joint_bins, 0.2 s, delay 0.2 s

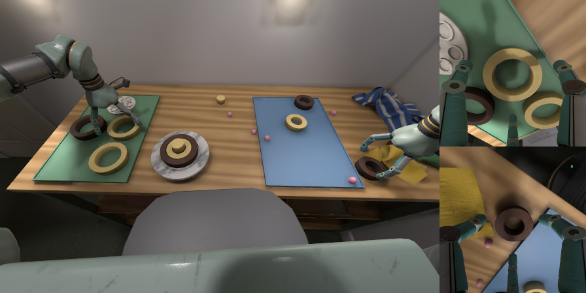R joints 78 93 -81 107 -124 105 76, 334 -542 60, 0 0 -100, 8 100 0, 100, tips 0 -58 146, 50 29 147, -50 29 146. L joints 98 48 -104 79 -114 99 -106, 563 360 67, 0 0 -100, -25 -97 0, 142, tips 0 82 146, 71 -41 147, -71 -40 147. Torso joints 305. Base. Camera 98 -5 510, 58 -3 -81, -5 -100 0

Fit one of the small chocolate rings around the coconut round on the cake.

122 127 122 127 131 112 135 190 128 128 128 128 128 128 128 128 128 121 128 129 128 127 121 132 255 128 128 128 128 128 128 128 128 128 128 128 128 128
